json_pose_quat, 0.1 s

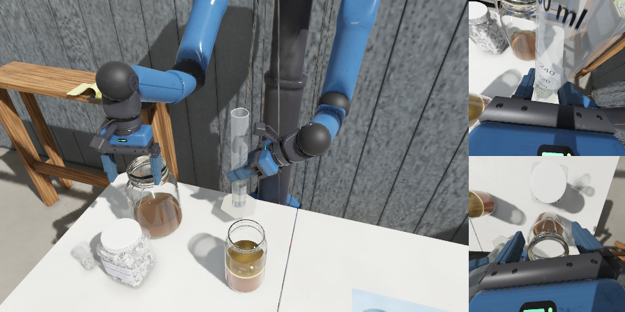R 680 -217 234, 11 2 -99, 22 -98 1, 94. L 524 -22 175, 3 -81 -58, -100 -2 -2, 45. Camera 1124 156 710, -75 -23 -62, -29 96 0
{"right": {"position": [0.680, -0.217, 0.234], "rotation": [0.002, -0.992, -0.111, -0.054], "gripper": 0.094}, "left": {"position": [0.524, -0.022, 0.175], "rotation": [0.314, 0.634, -0.624, 0.333], "gripper": 0.045}}

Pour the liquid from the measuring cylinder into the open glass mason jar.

{"right": {"position": [0.679, -0.216, 0.234]}, "left": {"position": [0.531, -0.002, 0.174], "rotation": [0.268, 0.651, -0.611, 0.362], "gripper": 0.036}}
